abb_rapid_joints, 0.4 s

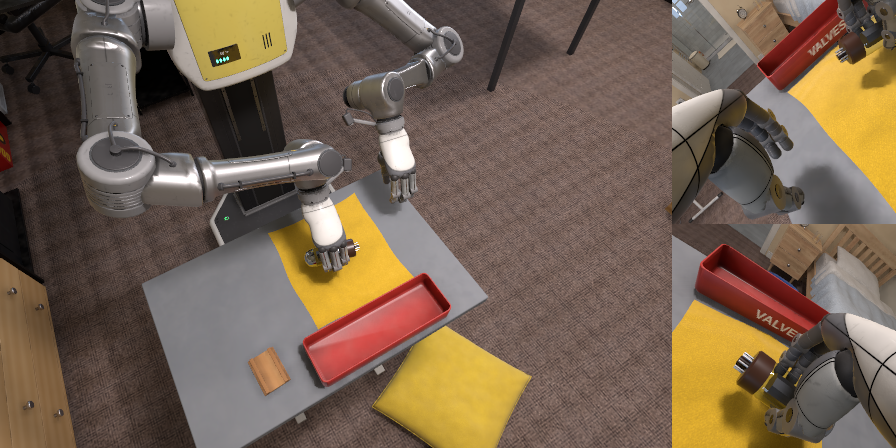R joints 83 32 -91 102 -134 80 -73, 574 -14 65, 1 -1 -100, 98 -18 1, 36, tips 14 24 134, 25 77 135, 6 76 135, -11 76 131. L joints 22 48 -48 139 16 -89 62, 493 187 77, 0 0 -100, -99 14 0, 42, tips 14 -22 134, 25 -80 135, 6 -80 135, -11 -80 131. Torso joints 711. Base. Camera 990 -198 891, -49 23 -84, 48 88 -4
T_ROB_R: MoveAbsJ [83.3,32.0,-90.8,102.4,-134.0,80.4,-72.8], vmax, fine, tool0;
T_ROB_R: g_MoveTo 35.9;
T_ROB_R: Set_thumb [14.3,24.4,133.8];
T_ROB_R: Set_index [24.7,76.7,135.1];
T_ROB_R: Set_middle [6.5,76.3,135.1];
T_ROB_R: Set_ring [-11.2,76.0,131.2];
T_ROB_L: MoveAbsJ [21.9,48.3,-48.5,139.1,16.1,-88.8,62.3], vmax, fine, tool0;
T_ROB_L: g_MoveTo 41.7;
T_ROB_L: Set_thumb [13.8,-21.9,134.4];
T_ROB_L: Set_index [24.7,-79.9,135.5];
T_ROB_L: Set_middle [6.3,-79.6,135.2];
T_ROB_L: Set_ring [-11.2,-80.4,131.3];
Set_torso [710.8];
Set_base [0.0,0.0,0.0];

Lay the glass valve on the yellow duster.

T_ROB_R: MoveAbsJ [81.0,29.8,-93.5,102.1,-139.2,73.8,-76.6], vmax, fine, tool0;
T_ROB_R: g_MoveTo 20.9;
T_ROB_R: Set_thumb [14.3,38.4,130.8];
T_ROB_R: Set_index [23.9,68.4,133.3];
T_ROB_R: Set_middle [6.3,72.2,134.0];
T_ROB_R: Set_ring [-11.2,73.5,130.4];
T_ROB_L: g_MoveTo 41.2;
T_ROB_L: Set_thumb [13.4,-22.0,134.4];
T_ROB_L: Set_index [24.7,-79.3,135.9];
T_ROB_L: Set_middle [6.3,-79.6,135.8];
T_ROB_L: Set_ring [-11.2,-80.2,131.3];
Set_base [-0.1,0.0,0.0];
